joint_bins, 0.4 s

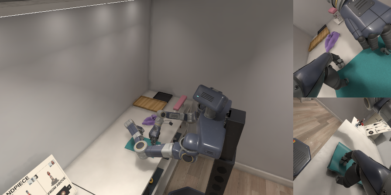R joints 51 49 -78 101 77 -80 -46, 410 -87 28, 0 0 -100, 5 100 0, 41, tips 15 19 124, 24 75 125, 7 74 125, -10 40 66, -21 39 59. L joints 2 73 -79 44 103 -65 -62, 562 -79 26, 0 0 -100, 6 100 0, 41, tips 15 -19 124, 24 -75 125, 7 -75 125, -10 -40 66, -21 -39 59. Torso joints 521. Base. Camera -35 1060 1179, 37 -78 -51, -90 -44 2

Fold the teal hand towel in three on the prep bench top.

132 128 129 128 130 126 125 108 128 128 128 128 128 128 128 128 128 128 128 128 128 128 128 124 128 129 123 128 128 127 106 128 128 128 128 128 128 128 128 128 128 128 128 128 128 128 128 128 128 128
